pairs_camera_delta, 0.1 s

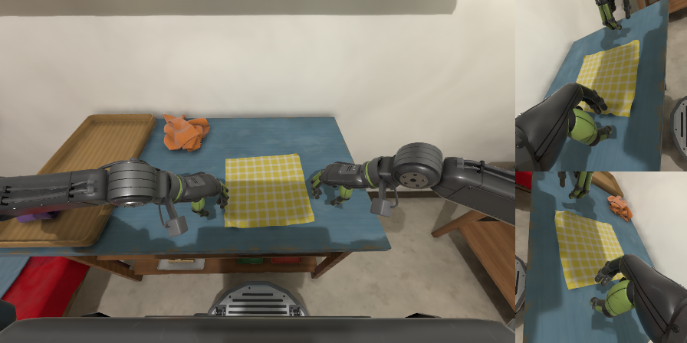R 188 71 522, 0 62 78, -80 -47 37, 28, tips 15 25 125, 24 69 125, 6 69 125, -10 40 66, -21 39 59. L -118 96 506, 1 62 78, -75 52 -41, 29, tips 15 -25 125, 24 -69 126, 7 -69 125, -10 -40 66, -21 -39 59. Base. Head 0 51. Camera 1290, 0 -62 -78

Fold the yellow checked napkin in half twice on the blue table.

R: position x=-1 y=+17 z=-10 rotation rx=+0.0 ry=+2.8 rz=+3.5 grip=+1 thumb thumb_x=+0 thumb_y=-1 thumb_z=+0 ring ring_x=+0 ring_y=+0 ring_z=+0 little little_x=+1 little_y=+0 little_z=+0 | L: position x=+0 y=+0 z=+0 thumb thumb_x=+0 thumb_y=-1 thumb_z=+0 index index_x=+0 index_y=+1 index_z=+0 middle middle_x=+0 middle_y=+0 middle_z=+0 ring ring_x=+0 ring_y=+0 ring_z=+0 little little_x=+0 little_y=+0 little_z=+0 | base forward=+0 left=+0 turn_left=+0.0 | head pan=+0.0 tilt=-0.1
